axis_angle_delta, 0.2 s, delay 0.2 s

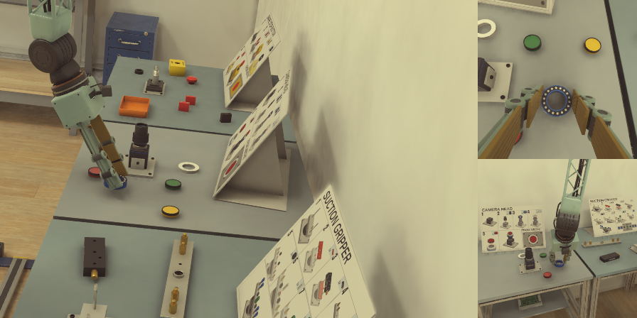R 520 -432 53, -5 -50 -86, -99 11 0, 56. Camera -1136 -577 856, 91 -9 -40, -3 -99 14

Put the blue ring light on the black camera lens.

position: 3.5 -1.0 8.1; rotation: 0.03 -0.07 1.00 1.6; gripper: 4.6
